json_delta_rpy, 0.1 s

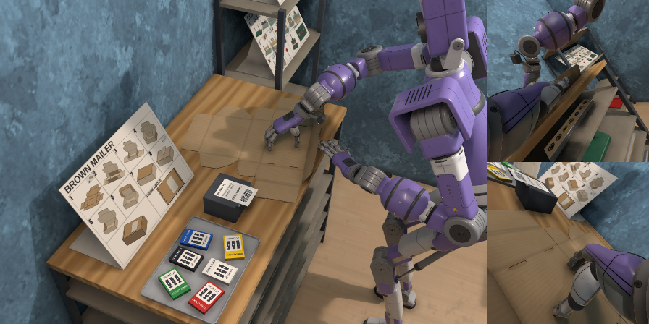R 522 55 837, 1 1 -100, 84 54 2, 79, tips 14 0 125, 21 96 125, 4 93 126, -12 96 122. L 319 68 808, 37 -29 -88, -70 54 -47, 30, tips 56 -104 74, 27 -144 97, 4 -154 102, -18 -142 100. Base. Camera 66 1389 2067, 30 -66 -68, -91 -41 0

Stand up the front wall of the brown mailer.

{"right": {"grip": 0.92, "thumb": {"thumb_x": 0.0, "thumb_y": -3.7, "thumb_z": -0.9}, "index": {"index_x": 0.0, "index_y": 1.1, "index_z": -0.9}, "middle": {"middle_x": 0.0, "middle_y": 4.0, "middle_z": -0.9}}, "left": {"position": {"x": -6.9, "y": 3.9, "z": 1.3}}}
